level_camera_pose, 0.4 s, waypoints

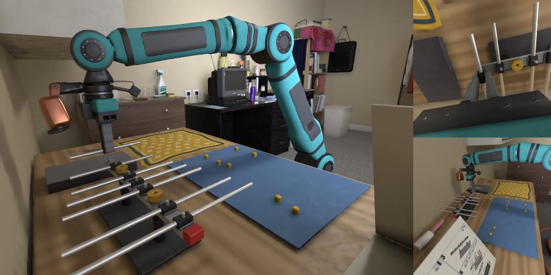R -257 165 528, 0 100 0, 66 0 -75, 15. Base. Camera 303, -1 27 96, 100 3 0
R436541382500600500566500425015 B500500500

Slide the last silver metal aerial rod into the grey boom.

R436543382500600500566500425000
